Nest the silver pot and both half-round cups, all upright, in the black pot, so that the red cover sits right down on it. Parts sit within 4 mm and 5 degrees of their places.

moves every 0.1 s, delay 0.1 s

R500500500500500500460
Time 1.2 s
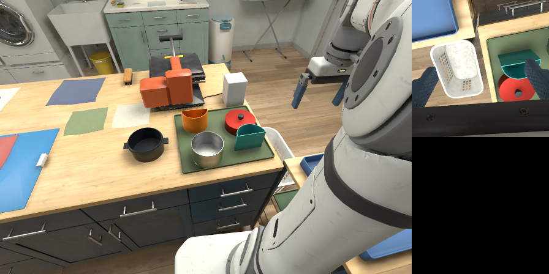C548 R574582358500600500400500490110e534513274

R494504501500500500460
R484510503500501500460
R472518505500502500460
R463525507500503500460
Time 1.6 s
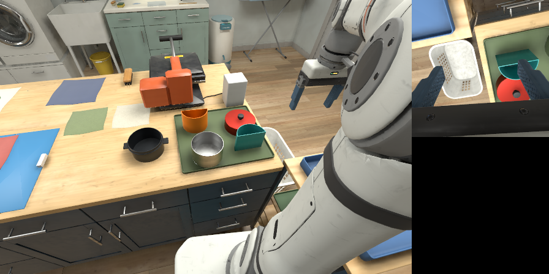C548 R568586359500600500400500492084e533513274

R457530509500503500460
R455532509500504500460
R454533509500504501460
R454534509500504501468
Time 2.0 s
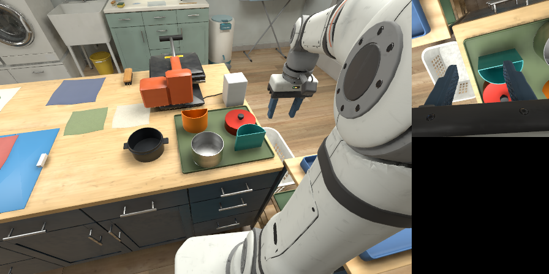C548 R553597362501600500400501496052e532513274

R454535510500504501500
R454534511501504500500
R454533510501504500500
R454534509500504501500
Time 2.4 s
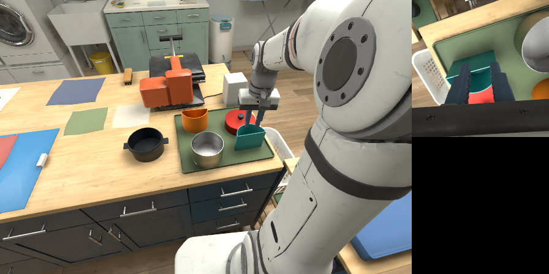C548 R531613367501600500400501503025e531514283

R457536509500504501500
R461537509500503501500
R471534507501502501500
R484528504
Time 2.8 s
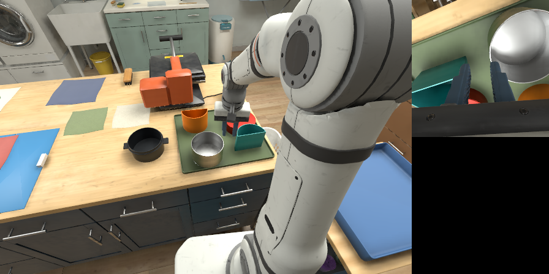C548 R517626370501600500400501507025e528516292

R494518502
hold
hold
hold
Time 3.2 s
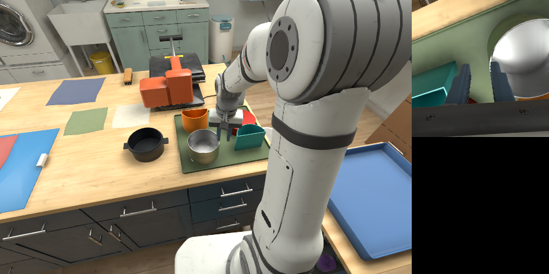C548 R514632370500600501400500507025e526517297

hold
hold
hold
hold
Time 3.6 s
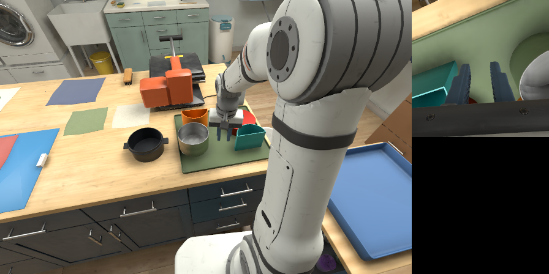C548 R514632370500600501400500507025e526517297

R492501506500503500500
R483502513500505500500
R473504520499509500500
R469505523500512500500
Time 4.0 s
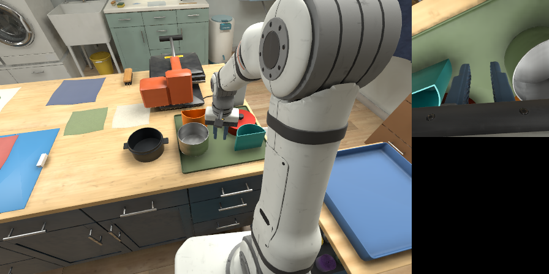C548 R508633375500600500401500514025e524519302

R474509520500510500500
R482514513500506500500
R491518506500503500500
R497518502
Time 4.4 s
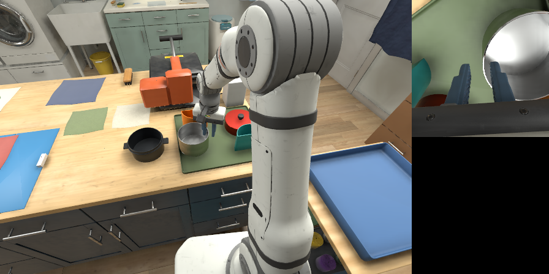C548 R500637381501600500403501524025e520522309

R500512500
hold
hold
R500499500500500500476
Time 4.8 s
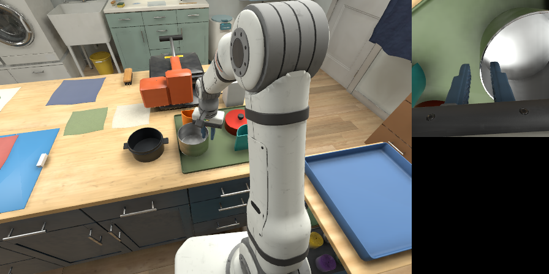C548 R500642381501600500403501525025e519524312

hold
hold
hold
hold
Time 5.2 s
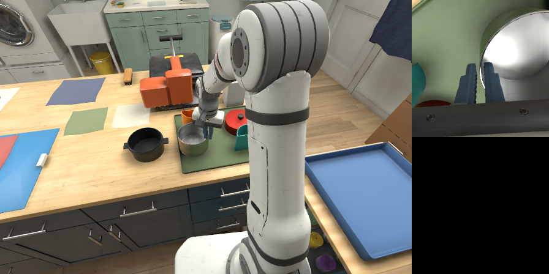C548 R500641381501600500403501525003e519524312

hold
hold
hold
R500488500
R499475500
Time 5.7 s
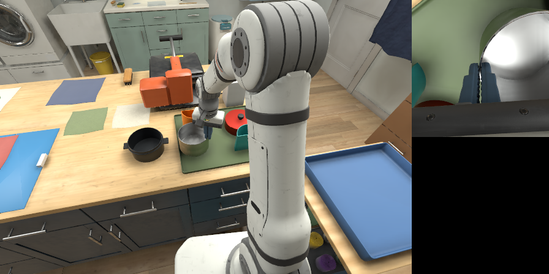C548 R500641381501600500403501525003e519524312

R498458500
R497449499501500501500
R495447499
R492452499
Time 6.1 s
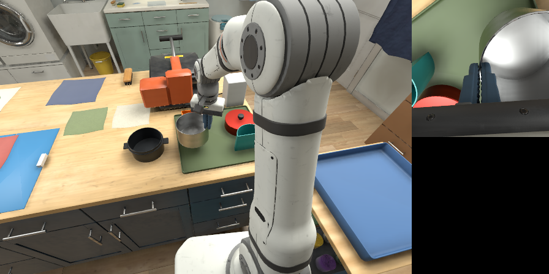C548 R499621381501600500403501525003e521519302

R487466499500500501500
R481481498
R470494496
R459501495500500501500
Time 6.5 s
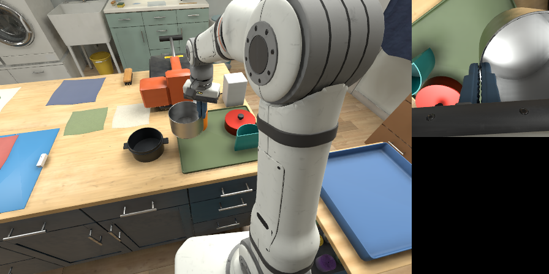C548 R493612380501600500403500525003e521518299

R450505494
R446506494500500502500
R444507493
R444508493
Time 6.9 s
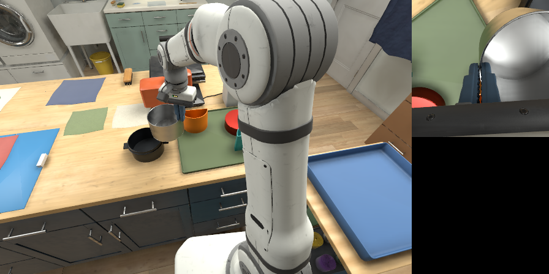C548 R469615378500600500403500525003e512521302

R448510494
R456512495
R472515497
R487516499
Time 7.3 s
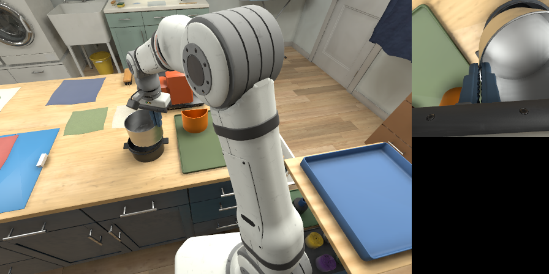C548 R452619376500600500403500525003e504524306

R497511500
hold
hold
R500499500501500501500
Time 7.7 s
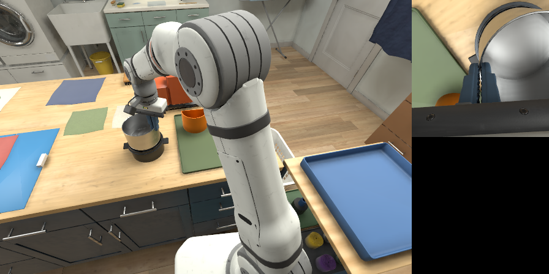C548 R450623376499600500403499525003e501526308

hold
R500499499500500501500
hold
hold
